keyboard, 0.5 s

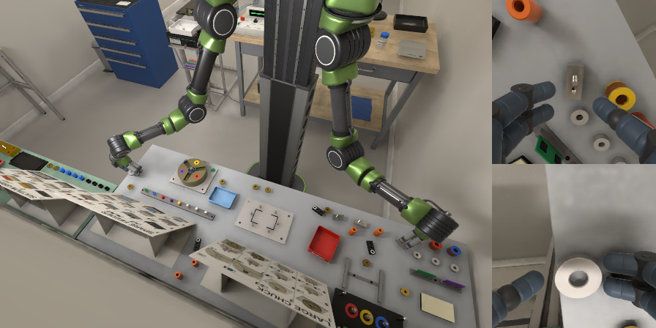R -614 961 648, 7 100 -3, 94 -8 -34, 47, tips 0 -33 130, 12 31 130, -12 31 130. L 569 884 273, 0 100 0, 89 0 46, 34, tips 0 26 146, 12 -25 146, -12 -25 146. Base. Camera 1808, -4 81 58, 100 4 0

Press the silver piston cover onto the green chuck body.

R> x12 thumb 0 8 0 index 0 -7 0 middle 0 -7 0
